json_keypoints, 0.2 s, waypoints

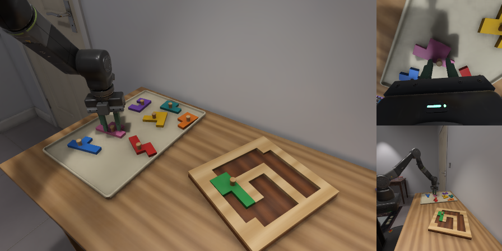R 598 127 34, 0 0 -100, 52 -85 0, 32. Base. Camera 151 -397 513, 71 37 -60, 45 -89 -2
{"arm": {"points": [598.5, 127.2, 154.1, 584.9, 149.2, 34.0, 612.1, 104.5, 34.2]}, "base": [0.0, 0.0, 0.000]}

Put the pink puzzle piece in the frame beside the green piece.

{"arm": {"points": [598.5, 127.4, 154.6, 592.8, 136.5, 34.5, 604.0, 117.6, 34.6]}, "base": [-0.4, -0.7, 0.000]}
